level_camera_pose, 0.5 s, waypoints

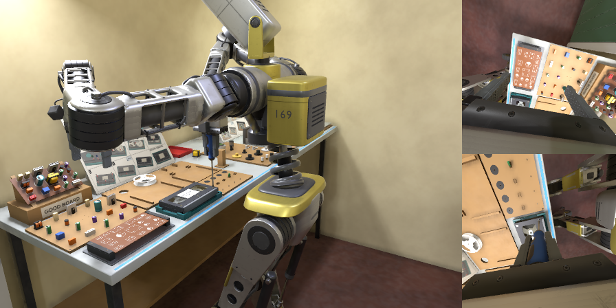R -73 339 1115, 0 100 1, 84 0 -54, 25. L -356 262 827, 0 100 0, -84 0 54, 110. Base. Camera 1304, -1 30 95, 100 2 0
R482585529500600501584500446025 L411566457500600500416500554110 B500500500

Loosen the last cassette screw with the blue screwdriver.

R482586529500600500586500450000 L411565457
